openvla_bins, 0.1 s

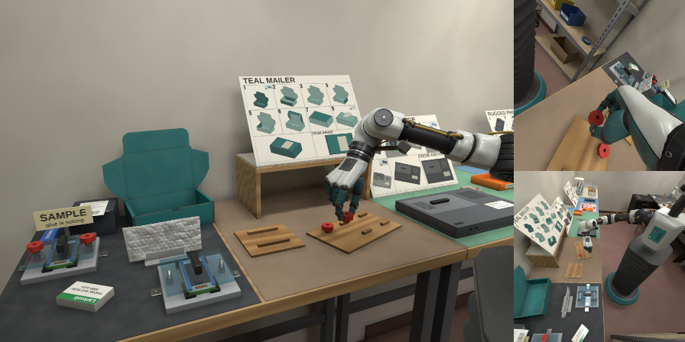R 222 106 832, 1 97 26, -78 17 -60, 15, tips 15 26 124, 15 68 125, 6 45 63, -10 43 56, -22 41 51. Base. Camera 427, -1 -96 -27

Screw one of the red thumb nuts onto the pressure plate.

127 128 126 129 128 128 1 128 128 128 128 128 128 128 128 128 128 128 128 128 128 128 130 146 128
